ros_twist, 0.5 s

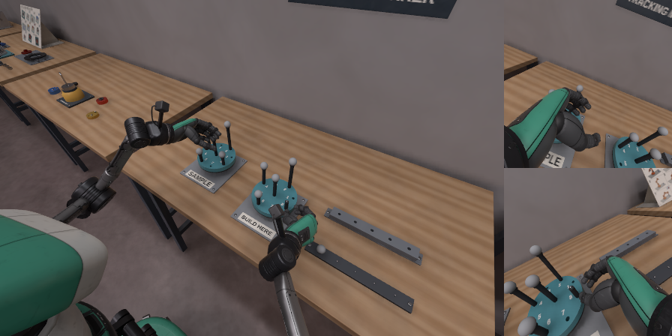R 641 -208 81, 55 62 -56, 75 -66 0, 14, tips 15 32 125, 24 61 126, 6 61 126, -10 42 56, -22 42 51. L 658 94 199, 42 -70 -58, -85 -52 1, 52, tips 15 -14 125, 21 -80 126, 4 -81 125, -12 -81 122, -27 -83 109. Base. Camera 273 -346 652, 56 43 -71, 59 -81 -3

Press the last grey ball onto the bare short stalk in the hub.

right_twist: {linear: {x: -0.075, y: -0.212, z: -0.028}, angular: {x: -0.06, y: 0.03, z: 0.21}}
right_gripper: {position: 0.038}
right_thumb: {thumb_x: 0.000, thumb_y: -0.015, thumb_z: 0.000}
right_index: {index_x: 0.000, index_y: 0.017, index_z: 0.000}
right_middle: {middle_x: 0.000, middle_y: 0.017, middle_z: 0.000}
right_ring: {ring_x: 0.001, ring_y: -0.002, ring_z: 0.014}
right_little: {little_x: 0.001, little_y: -0.004, little_z: 0.010}
left_twist: {linear: {x: 0.000, y: 0.000, z: 0.000}, angular: {x: 0.00, y: 0.00, z: 0.00}}
left_gripper: {position: 0.052}
left_thumb: {thumb_x: 0.000, thumb_y: 0.000, thumb_z: 0.000}
left_index: {index_x: 0.000, index_y: 0.000, index_z: 0.000}
left_middle: {middle_x: 0.000, middle_y: 0.000, middle_z: 0.000}
left_ring: {ring_x: 0.000, ring_y: 0.000, ring_z: 0.000}
left_little: {little_x: 0.000, little_y: 0.000, little_z: 0.000}
cmd_vel: {linear: {x: 0.000, y: 0.000}, angular: {z: 0.000}}
